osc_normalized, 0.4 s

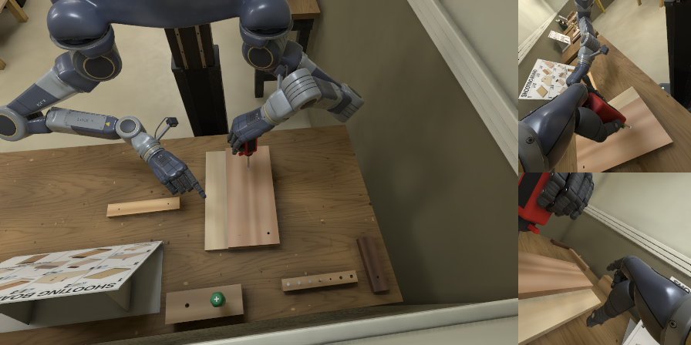R 362 -18 122, 49 42 -77, 58 50 64, 71, tips 16 -12 123, 15 105 124, 6 43 74, -10 40 66, -21 39 59. L 258 144 192, -1 -2 -100, 3 100 -2, 31, tips 32 -24 123, 20 -73 126, 4 -67 124, -12 -63 121, -27 -85 110. Base. Camera 683 111 819, -45 8 -89, 12 99 2

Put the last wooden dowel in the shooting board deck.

[0.000, 0.000, 0.000, 0.000, 0.000, 0.000, -0.48, 0.000, 0.000, 0.000, 0.000, 0.000, 0.000, 0.000, 0.000, 0.000, 0.000, 0.000, 0.000, 0.000, 0.000, 0.000, 0.001, 0.002, 0.230, 0.000, 0.000, 0.000, 0.66, 0.000, 0.000, 0.000, 0.000, 0.000, 0.000, -0.004, 0.007, -0.004, 0.000, 0.027, -0.010, 0.000, 0.000, 0.000, 0.000, 0.000, 0.000]
